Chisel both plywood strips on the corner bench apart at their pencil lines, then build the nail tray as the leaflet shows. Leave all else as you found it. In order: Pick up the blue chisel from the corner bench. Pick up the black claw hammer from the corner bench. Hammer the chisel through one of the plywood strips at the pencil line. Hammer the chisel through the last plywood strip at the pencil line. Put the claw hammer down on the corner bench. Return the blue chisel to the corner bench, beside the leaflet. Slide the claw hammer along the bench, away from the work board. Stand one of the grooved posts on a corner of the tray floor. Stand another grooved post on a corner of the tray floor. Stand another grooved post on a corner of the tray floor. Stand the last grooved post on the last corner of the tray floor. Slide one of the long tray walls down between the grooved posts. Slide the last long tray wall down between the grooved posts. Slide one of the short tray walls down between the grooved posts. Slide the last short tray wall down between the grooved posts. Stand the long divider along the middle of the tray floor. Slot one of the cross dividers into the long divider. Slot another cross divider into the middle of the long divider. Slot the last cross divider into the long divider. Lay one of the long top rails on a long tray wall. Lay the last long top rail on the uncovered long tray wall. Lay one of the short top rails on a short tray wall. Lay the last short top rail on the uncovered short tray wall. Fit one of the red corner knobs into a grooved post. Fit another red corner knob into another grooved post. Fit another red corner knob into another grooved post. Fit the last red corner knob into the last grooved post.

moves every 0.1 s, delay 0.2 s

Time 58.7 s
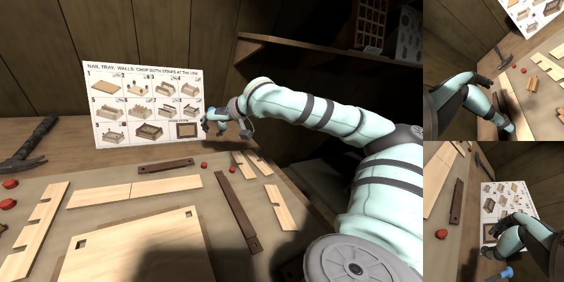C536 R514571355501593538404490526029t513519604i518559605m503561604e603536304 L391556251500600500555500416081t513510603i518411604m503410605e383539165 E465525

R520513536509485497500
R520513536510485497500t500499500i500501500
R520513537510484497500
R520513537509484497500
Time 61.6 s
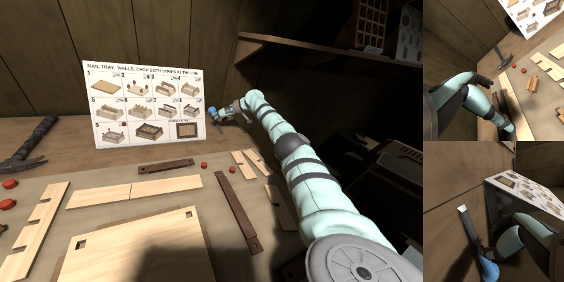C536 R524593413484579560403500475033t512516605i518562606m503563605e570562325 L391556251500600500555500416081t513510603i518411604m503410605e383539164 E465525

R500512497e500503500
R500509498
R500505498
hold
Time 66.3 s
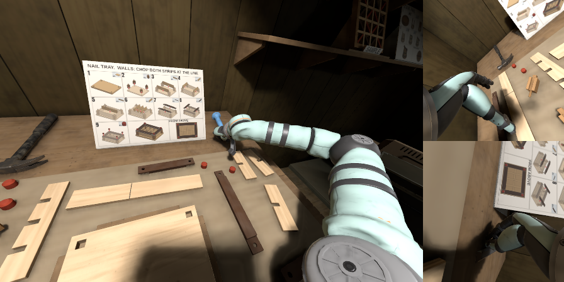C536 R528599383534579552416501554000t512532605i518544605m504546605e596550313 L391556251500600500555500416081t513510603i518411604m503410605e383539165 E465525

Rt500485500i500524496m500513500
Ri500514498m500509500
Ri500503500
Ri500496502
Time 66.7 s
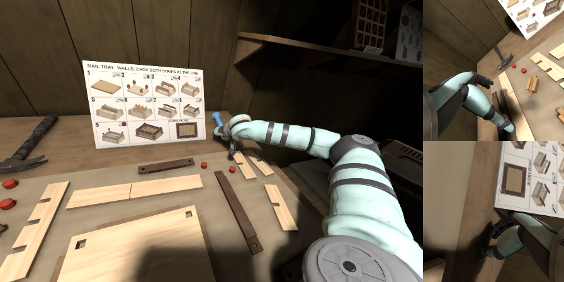C536 R528599383534579552416501554036t513516605i518568604m504562605e596550313 L391556251500600500555500416081t513510603i518411604m503410605e383539165 E465525

Ri500495502
hold
hold
R501495499
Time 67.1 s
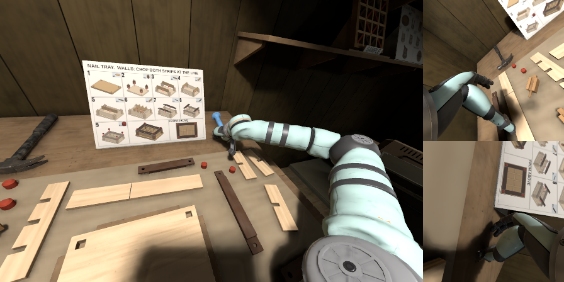C536 R528599383534579552416501554040t513513605i518567605m504565605e596550313 L391556251500600500555500416081t513510603i518411604m503410605e383539165 E465525

R501491499i500499500
R501485500500498500500
R501480502500496500500
R502482505500492500500
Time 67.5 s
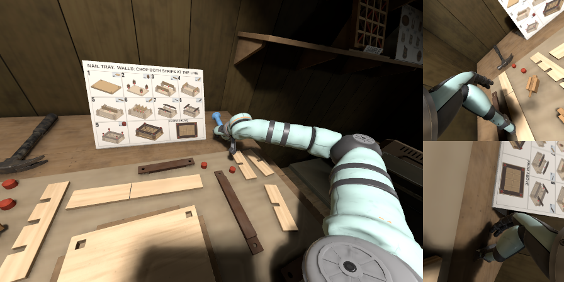C536 R528596383533579552415501553040t513513605i518565605m504565605e596548312 L391556251500600500555500416081t513510603i518411604m503410605e383539165 E465525

R502487509500487500500
R503491512500484500500
R504493513500483501500
R504494513500483501500
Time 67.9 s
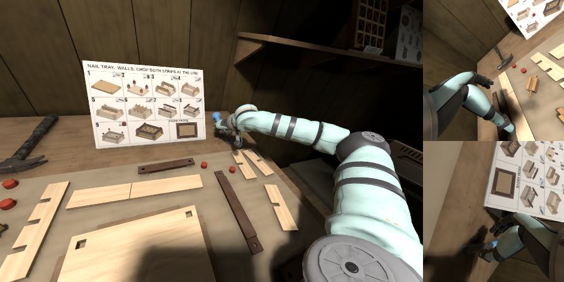C536 R528591387526579556408501540040t513513605i518565605m504565605e598546311 L391556251500600500555500416081t513510603i518411604m503410605e383539165 E465525

R504494513501483500500
R504493513501482500500
R504493513500482500500
R503494513500483500500
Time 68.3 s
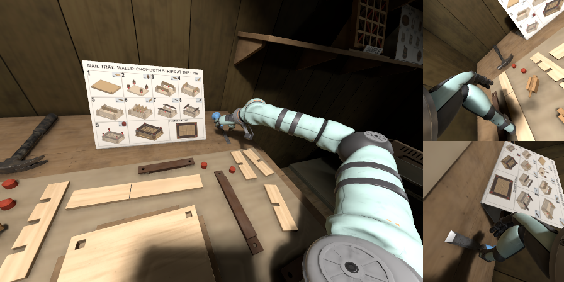C536 R529589393510579561401501515040t513513605i518565605m504565605e597547311 L391556251500600500555500416081t513510603i518411604m503410605e383539165 E465525

R503494513500483500500
R502495515501483500500
R500497518501485501500
R496502523501489500500
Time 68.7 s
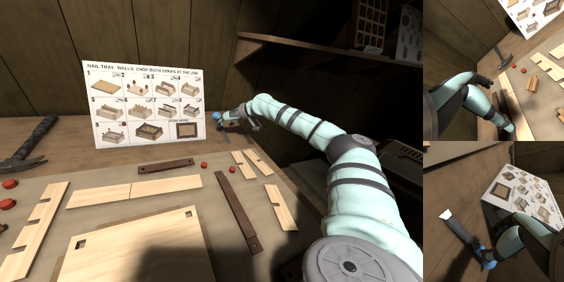C536 R530586399493579561401500489040t513513605i518565605m504565605e592553316 L391556251500600500555500416081t513510603i518411604m503410605e383539165 E465525

R492507528501494500500
R491508525500498500500
R493506517
R496502508
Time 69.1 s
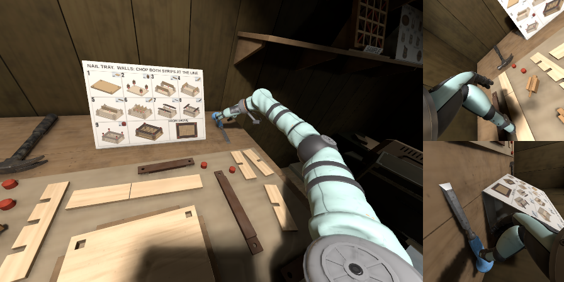C536 R528589410483579559403499474040t513513605i518565605m504565605e574559324 L391556251500600500555500416081t513510603i518411604m503410605e383539164 E465525

hold
R501498499501501499500
hold
hold
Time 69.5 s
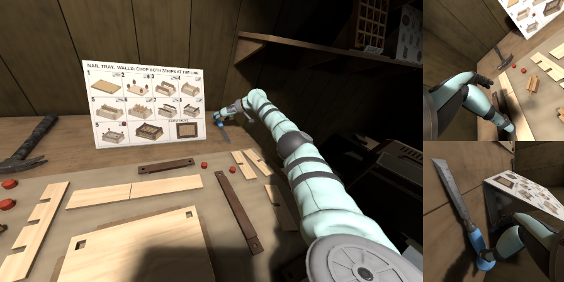C536 R526590414484579559403499474040t513513605i518565605m504565605e569559325 L391556251500600500555500416081t513510603i518411604m503410605e383539164 E465525

hold
hold
hold
R501498497
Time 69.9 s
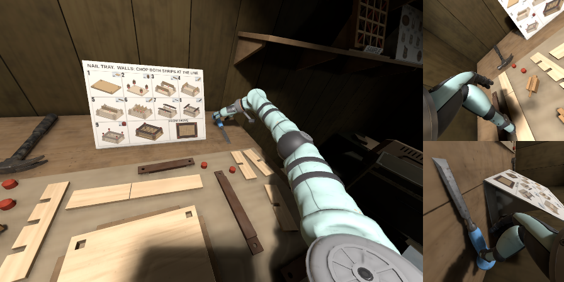C536 R526590414484579560403500475040t513513605i518565605m504565605e569559325 L391556251500600500555500416081t513510603i518411604m503410605e383539164 E465525

hold
hold
R501504498500499500500
R502509497
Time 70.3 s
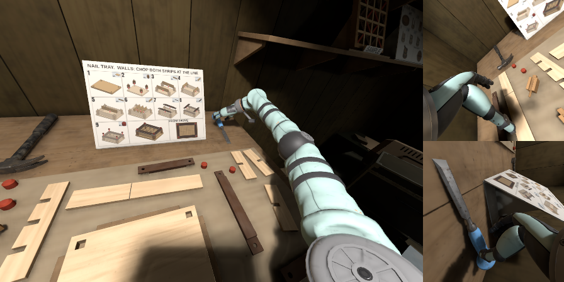C536 R527591414484579560403500475040t513513605i518565605m504565605e569559325 L391556251500600500555500416081t513510603i518411604m503410605e383539164 E465525

R502511497
R502511497
R501510497
R500508498
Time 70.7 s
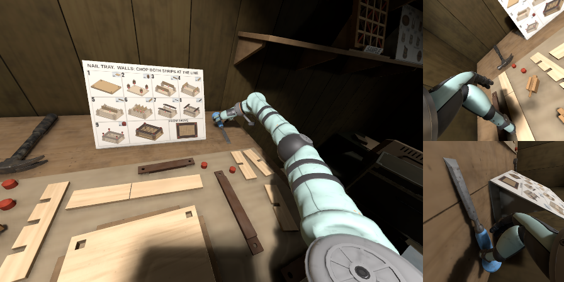C536 R527596414484579559403500474040t513513605i518565605m504565605e570561325 L391556251500600500555500416081t513510603i518411604m503410605e383539164 E465525

R500503498
R500500498
hold
hold
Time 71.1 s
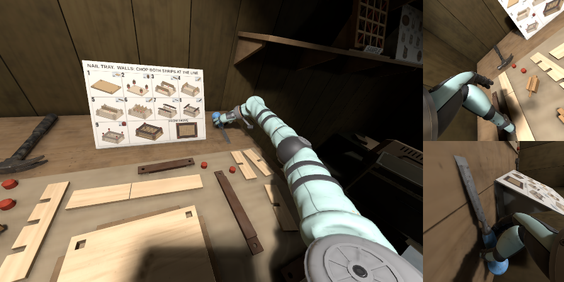C536 R527598414484579559403500474040t513513605i518565605m504565605e570563325 L391556251500600500555500416081t513510603i518411604m503410605e383539164 E465525

Rt500503500i500497500m500497500
Rt500505500i500495500m500495500
Rt500505500i500495500
Rt500505500i500495500m500495500
Rt500505500i500495500m500495500
Rt500505500i500494500m500495500
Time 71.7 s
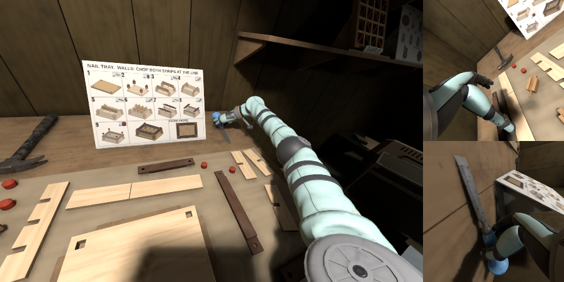C536 R527598414484579559403500474031t513517605i518561605m504561605e570563325 L391556251500600500555500416081t513510603i518411604m503410605e383539164 E465525

Rt500505500i500494500m500495500
Rt500505500i500494500m500501500
Rt500505499i500497499m500499499
Rt501513496i500493497m500496498
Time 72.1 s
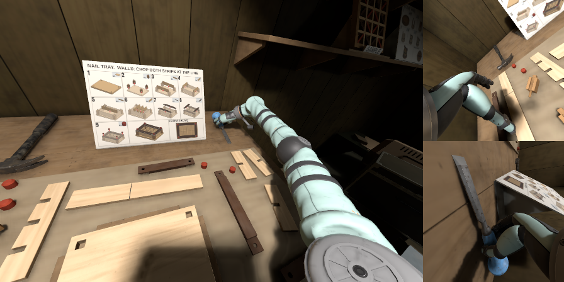C536 R527598414484579559403500474022t513521605i518555606m504557605e570563325 L391556251500600500555500416081t513510603i518411604m503410605e383539164 E465525

Rt502521493i499488495m500493498
Rt502522492i499486495m500493498
Rm500492498
Ri500486495
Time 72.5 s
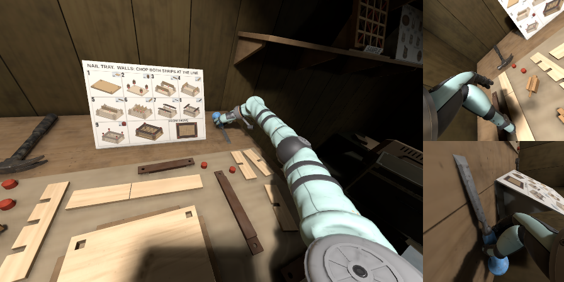C536 R527598414484579559403500474020t513523604i517555605m504556605e570563325 L391556251500600500555500416081t513510603i518411604m503410605e383539164 E465525

hold
hold
R501498496500502500500
R502497494500504500500
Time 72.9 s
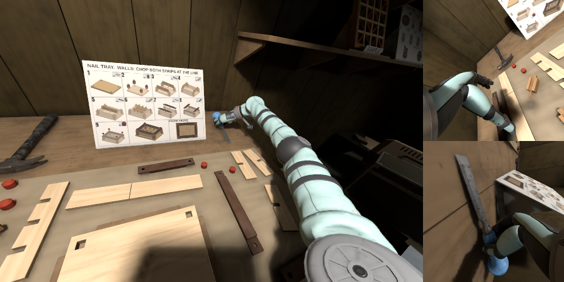C536 R527598414484579559403500474019t513523604i518554605m503556605e570563325 L391556251500600500555500416081t513510603i518411604m503410605e383539164 E465525

R504496492500508500500e522495494
R505497489500511500500
R505497487500513500500
R505497487500514500500
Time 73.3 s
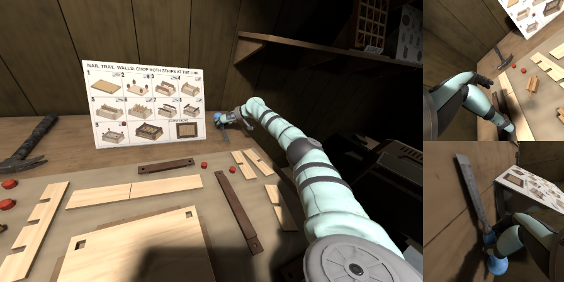C536 R529598410493579561401501488019t513523604i518554605m503556605e580561321 L391555251500600500555500416081t513510603i518411604m503410605e383539164 E465525

R505498487500514500500
R505498487500514500500
R506498487500515500500
R505498487500514501500
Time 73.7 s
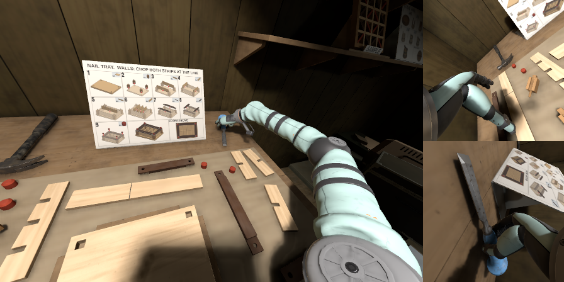C536 R532598405507579561401501510019t513523604i518554605m503556605e590555317 L391556251500600500555500416081t513510603i518411604m503410605e383539164 E465525

R505498487500514501500
R505498488499515500500
R504497488499515500500
R505498488500515500500
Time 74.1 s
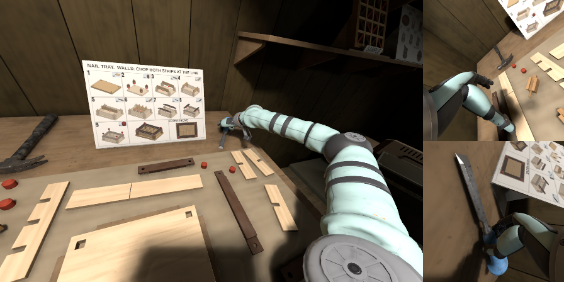C536 R534598400520579558405501532019t513523604i518554605m503556605e594549314 L391556251500600500555500416081t513510603i518411604m503410605e383539165 E465525

R505498488500514500500
R506498489500514500500
R506499489500514500500
R504499490500513501500
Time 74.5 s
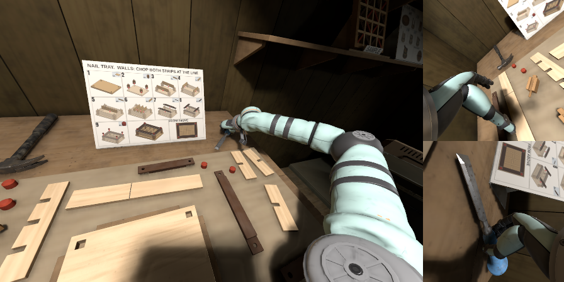C536 R536598396531579554413501549019t513523604i518554605m503556605e596547312 L391556251500600500555500416081t513510603i518411604m503410605e383539165 E465525

R503498493500510501500
R502498495500506500500
hold
R500498498500501500500
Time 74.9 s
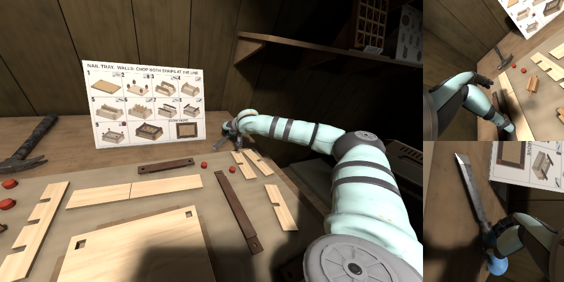C536 R538598393538579549421500562019t513523604i518554605m503556605e596547312 L391556251500600500555500416081t513510603i518411604m503410605e383539165 E465525

hold
hold
Rt501515496i499489497m500494498
Rt500505499i499496499m500498499
Rt500499500i500501500m500501500
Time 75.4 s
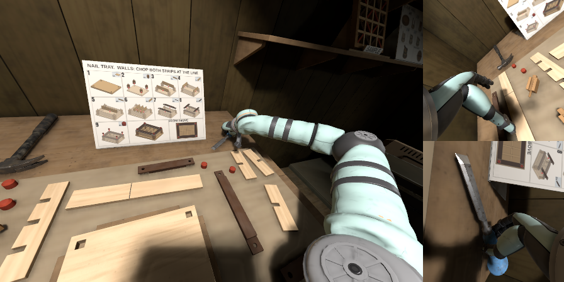C536 R538598393538579548422500562020t513523604i518554605m503556605e596547312 L391556251500600500555500416081t513510603i518411604m503410605e383539165 E465525

Rt500499500m500502500
Rt500499500i501502500m500502500
Rt500498500i500502500m500503500
Rt500495500i500506500m500505500
